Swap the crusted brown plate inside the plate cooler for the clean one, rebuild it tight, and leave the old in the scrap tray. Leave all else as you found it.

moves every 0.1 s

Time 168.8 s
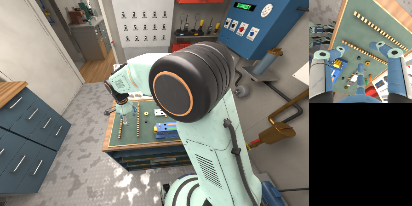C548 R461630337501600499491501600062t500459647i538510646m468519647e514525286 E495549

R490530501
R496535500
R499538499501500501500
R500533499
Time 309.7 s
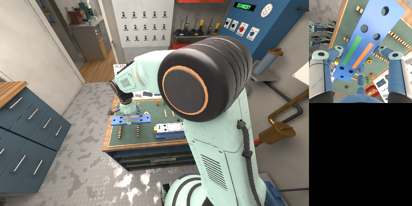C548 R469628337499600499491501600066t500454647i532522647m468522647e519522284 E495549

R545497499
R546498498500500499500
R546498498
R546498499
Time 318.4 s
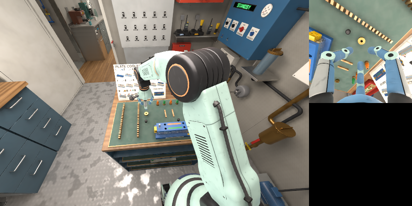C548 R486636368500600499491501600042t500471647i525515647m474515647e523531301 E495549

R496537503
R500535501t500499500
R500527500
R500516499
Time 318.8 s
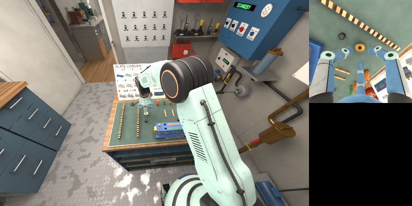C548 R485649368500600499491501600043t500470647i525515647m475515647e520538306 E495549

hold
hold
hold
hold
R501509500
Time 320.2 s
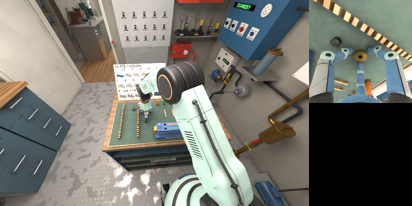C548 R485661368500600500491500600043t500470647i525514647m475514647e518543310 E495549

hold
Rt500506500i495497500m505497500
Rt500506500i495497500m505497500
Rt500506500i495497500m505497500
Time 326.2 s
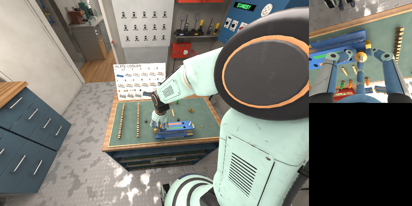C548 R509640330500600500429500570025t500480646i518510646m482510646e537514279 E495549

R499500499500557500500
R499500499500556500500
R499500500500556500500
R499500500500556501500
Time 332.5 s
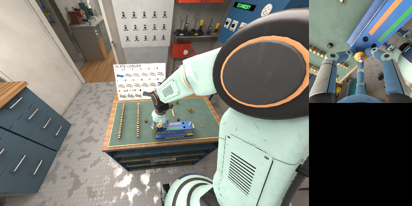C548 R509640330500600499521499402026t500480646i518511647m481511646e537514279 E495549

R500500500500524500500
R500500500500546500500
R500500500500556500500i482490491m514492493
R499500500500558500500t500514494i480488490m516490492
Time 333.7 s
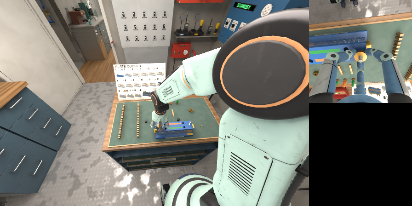C548 R509640330500600499421501561025t500480647i518510647m482510646e537514280 E495549

R499500501500558500500
R500500501500558500500
R500500501500558500500
R500500501500558500500
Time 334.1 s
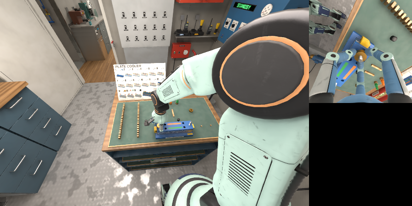C548 R509640330500600499496501600025t500480647i518510647m482510646e537514280 E495549

R500500501500559500500
R500500501501558500500
R500500500501558500500
R500500500500558500500
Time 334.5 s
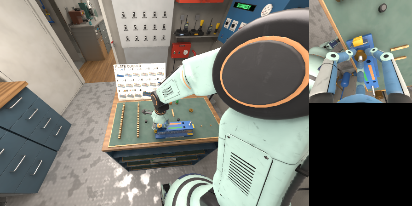C548 R509640330500600500575500567025t500480646i518510647m482511646e537514280 E495549

R501500500500558500500
R501500500500558500500
R500500500500559500500
R500500500500558500500
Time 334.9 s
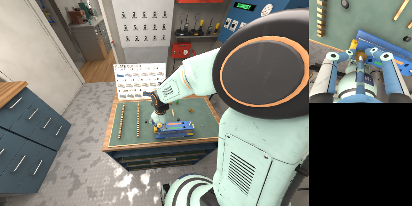C548 R509640330500600499600500496025t500480646i518510647m482511646e537514280 E495549

R500500500500558500500
R500500499500554500500
R500500499500534500500
R500500500500512500500
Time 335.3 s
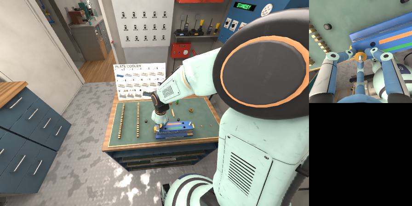C548 R509640330500600500572500431025t500480647i518510647m482511646e537514279 E495549

hold
Rt500512495i484491492m512492494
Rt500509496i488493494m509494495
Rt500503499i496497499m503498499
R500500499500499500500t500499500i501500500m500501500
R500500499500497500500t500497500i502501500m498501500
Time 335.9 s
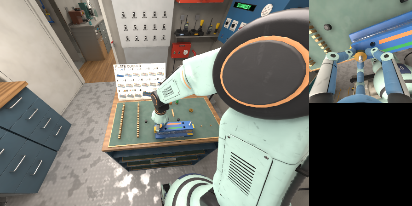C548 R509640330500600500571500430027t500478647i519511648m481511646e537514279 E495549

R500500500500491500500t500496500i504502500m496502500
R500500500500472500500t500492499i508505499m492505500
R500500500500453500500i506504499m495503500
R500500500500444500500t500496500
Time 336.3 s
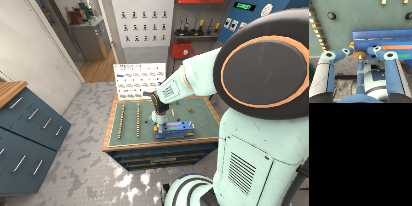C548 R509640330500600500593500464042t500471646i525515647m475515646e537514279 E495549

R500500500500443500500i501500500
R500500500500443500500
R500500500500442500500
R500500500500442500500
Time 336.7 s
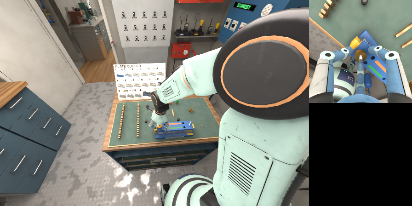C548 R509640330500600500588500548044t500470647i526515647m474515646e537514279 E495549

R500500500500443500500
R500500500500442500500
R500500500500442500500
R500500500500442500500
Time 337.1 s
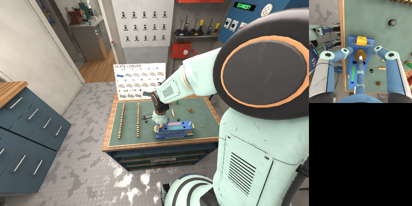C548 R509640330500600500519501598044t500470647i526515647m474515646e537514279 E495549

R500500500500443500500
R500500501500443500500
R500500501500443500500
R500500500500443500500
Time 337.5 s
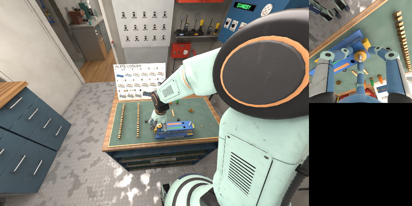C548 R509640330500600499446500584044t500470647i526515647m474515646e537514280 E495549

R500500499500443500500
R500500500500443500500
R500500500500442500500
R500500500501442500500
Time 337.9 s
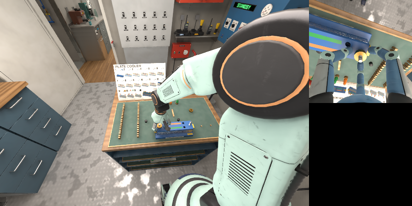C548 R509640330500600499400500503044t500470647i526515647m474515646e537514280 E495549

R500500500501443500500
R500500500500442500500
R500500500500442500500
R500500500500443500500
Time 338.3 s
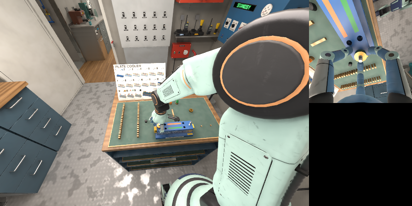C548 R509640330499600499433499425044t500470647i526515647m474515646e537514280 E495549

R500500500500442500500
R500500500501442500500
R500500500501446500500
R500500500500467500500
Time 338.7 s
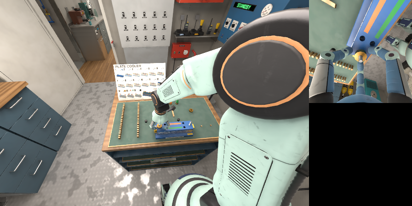C548 R509640330500600499512499401044t500470647i526515647m474515646e537514280 E495549

R500500500500489500500
R500500500500498500500
hold
hold
Rt500505500i495498500m504498500
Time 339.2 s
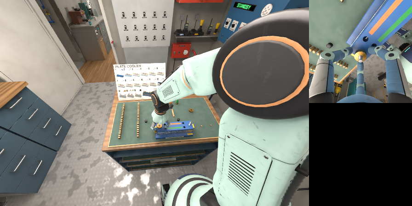C548 R509640330500600499523499403044t500470647i526515647m474515646e537514280 E495549

hold
Rt500505500i495497500
Rt500505500i495497500m503498500
Rt500505500i495497500m503498501
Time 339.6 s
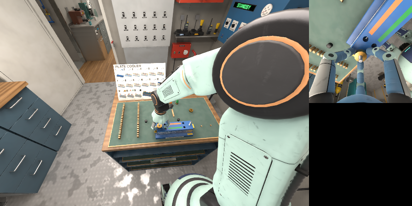C548 R509640330500600499523499403032t500476647i521512647m478513646e537514280 E495549

Rt500505500i495497500m503498501
R500500500500504500500t500500499i499500499m504498500
R500500500500525500500t500500499i500500499m505497499
R500500500500546500500t500505498i493496497m505497498
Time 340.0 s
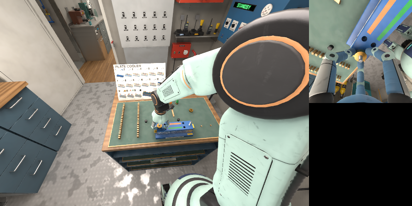C548 R509640330500600499515499401029t500478647i520511647m481512647e537514280 E495549

R500500500500556500500t500512496i485492494m511492494
R500500500500558500500t500517493i478488489m518488490
R500500500500559500500t500518492i477488487m520487488
R499500500500558500500
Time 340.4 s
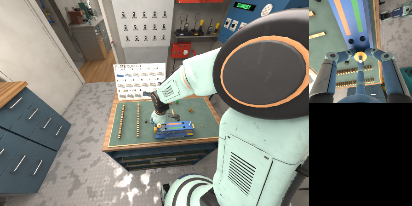C548 R509640330500600500429500429025t500479646i518510647m482511647e537514279 E495549

R499500500499559500500i479487488
R499500500499558500500
R499500501500559500500
R500500500500559500500
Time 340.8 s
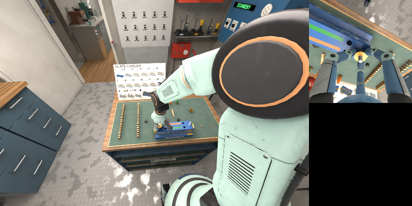C548 R509641330500600499400500510025t500479646i518510647m482510646e536514280 E495549

R500500500500559500500
R500500501500558500500
R500500500500558500500
R500500500500558500500
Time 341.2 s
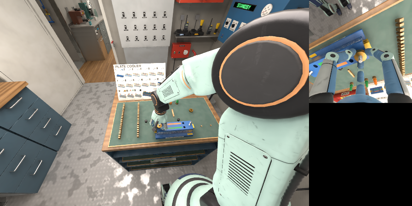C548 R509641330500600499444501583025t500479646i518510647m482511646e536514280 E495549

R500500500500558500500
R500500500500559500500
R500500500500558500500
R500500500500558500500
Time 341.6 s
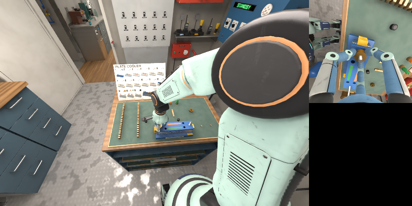C548 R509641330500600499528501596025t500479646i518510647m482511646e536514280 E495549

R500500500500559500500i479488488m519487488
R500500500500558500500
R500500500500558500500
R500500500500558500500
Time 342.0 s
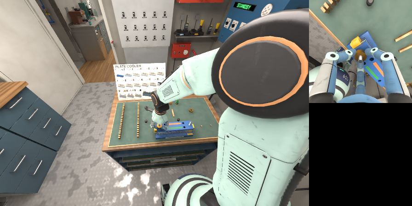C548 R509641330500600499592501539025t500479646i518510647m482510646e537514280 E495549

R500500500500559500500
R500500500500559500500
R500500500500558500500
R500500500500554499500
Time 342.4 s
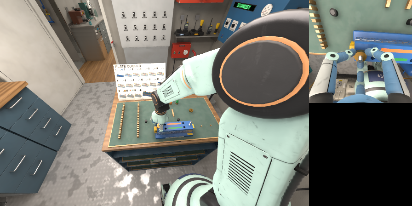C548 R509641330499600499593500464025t500479646i518510647m482510646e537514280 E495549

R500500500500534499500
R500500500500512500500
Rt500515494i482489491m516488491
Rt500512495i485490493m513490493
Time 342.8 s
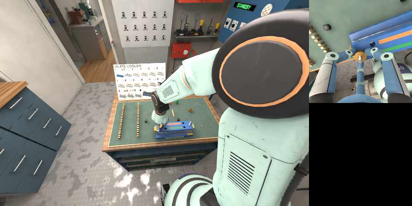C548 R509641330500600499571500430025t500479647i518510647m482510647e537514280 E495549

Rt500509496i489493495m510492495
Rt500503498i496497498m504498498
R500500500500499500500t500499500i501500500m500501500
R499500500500496500500t500497500i503502500m498502500
R499500500500491500500t500496500i504502500m496502500
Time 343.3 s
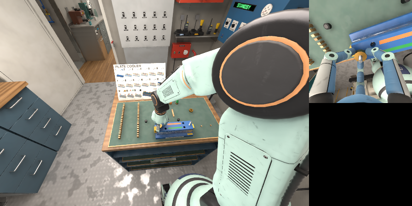C548 R509641330500600499574500433031t500476647i520512647m480512647e537514280 E495549

R500500500500472500500t500493499i507504499m493504499
R500500500500453500500t500495500m495503500
R500500500500445500500i503502500
R500500500500442500500
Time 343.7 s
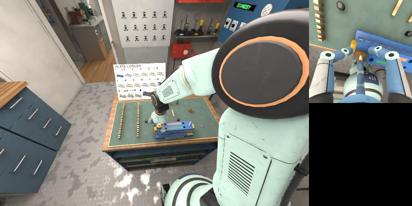C548 R509641330500600499600500495043t500471646i526515647m475515647e536514280 E495549

R500500500500442500500
R500500500500442500500
R500500500500443500500
R500500500500443500500
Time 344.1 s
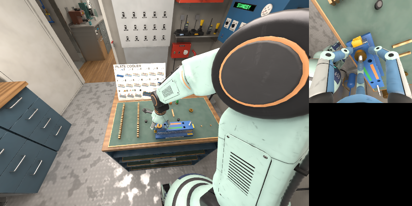C548 R509641330500600499568500574043t500471647i526515647m474515647e536514280 E495549

R500500500500442500500
R500500500500443500500
R500500500500443500500
R500500500500443500500
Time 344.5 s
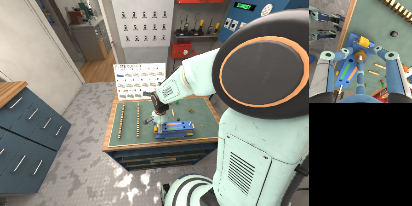C548 R509641330500600500487500599043t500471647i526515647m474515647e536514280 E495549

R500500500500442500500
R500500500500442500500
R500500500500442500500
R500500500500443500500
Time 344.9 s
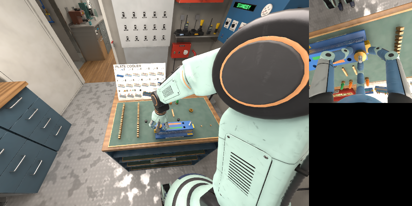C548 R509641330500600499416500554043t500471647i526515647m475515647e537514280 E495549

R500500500500442500500
R500500500500443500500
R500500500500443500500
R500500500500442500500
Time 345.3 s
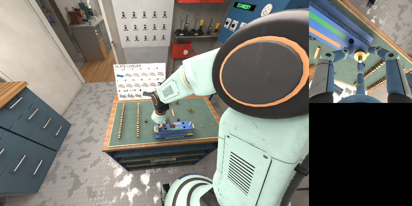C548 R509641330499600499404499471043t500471647i526515647m475515647e537514280 E495549

R500500500500442500500
R500500500501443500500
R500500500501443500500
R500500500500442500500
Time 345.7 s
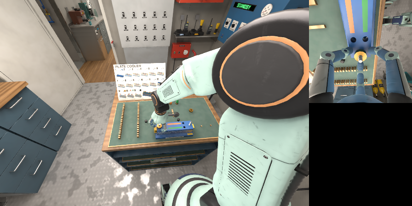C548 R509641330500600499461499408043t500471647i526515647m475515647e537514280 E495549

R500500500500443500500
R500500500500447500500
R500500500500467500500
R500500500500488500500
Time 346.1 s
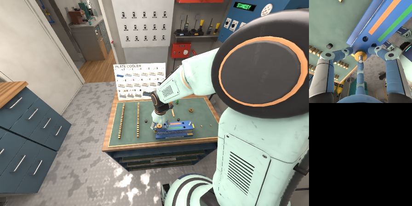C548 R509641330500600499522499402043t500471647i526515647m474515647e536514280 E495549

hold
hold
Rt500505500i495497500m504497500
hold
Rt500505500i495497500m505497500
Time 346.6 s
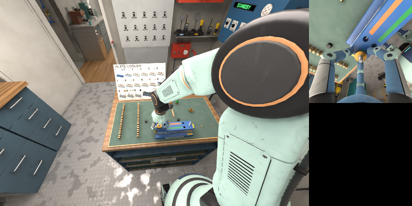C548 R509641330500600499522499403036t500474647i522513647m477513647e536514280 E495549

Rt500505500i495497500m505498500
Rt500505500i495497500m505498500
Rt500505500i499499500m505497500
R500500500500504500500t500503499i495497498m504498498
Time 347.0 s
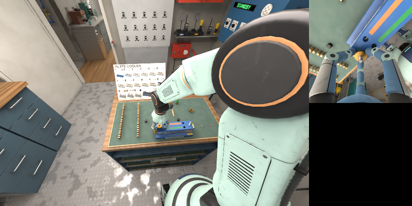C548 R509641330500600499522499403028t500478647i520512648m481511647e536514280 E495549

R500500500500524500500t500508496i488493494m511494494
R500501500500546500500t500512494i483490491m515491492
R500500500500557500500t500513494i482491491m515490492
R500500500500559500500t500514494i481490490m516489491
